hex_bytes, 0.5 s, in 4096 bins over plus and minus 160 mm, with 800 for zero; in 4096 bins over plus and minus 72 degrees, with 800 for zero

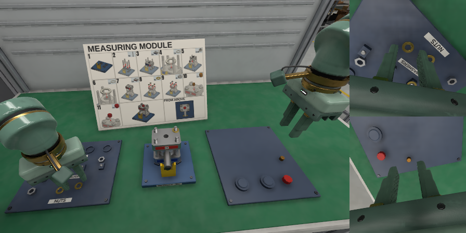R 294 292 286, 0 100 0, -8 0 100, 30. L -263 404 202, 0 100 0, -82 0 -57, 31. Base. Camera 434, 0 67 75, 100 0 0

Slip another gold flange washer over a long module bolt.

800800800800800800BA881880388B8008007FFBC6800800800
